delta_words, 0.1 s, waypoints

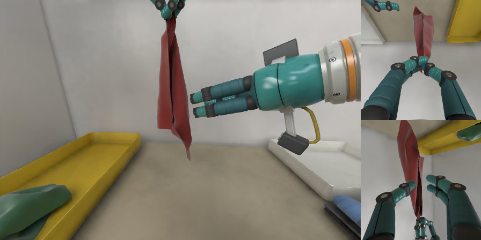R 47 41 238, -67 31 67, -71 0 -71, 21, tips 0 -19 145, 12 19 146, -12 20 146. L -24 -138 318, 12 88 45, -98 4 19, 0, tips 0 4 144, 12 7 143, -12 -7 147. Base. Head 6 17. Camera 304, 0 29 96, 100 0 0

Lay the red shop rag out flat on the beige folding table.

R left 20 up 10 away 10 cw 1 close 6t500501500i500498500m500497500 L left 1 near 1t500474482i500513491m500525487 B500500500 E498501
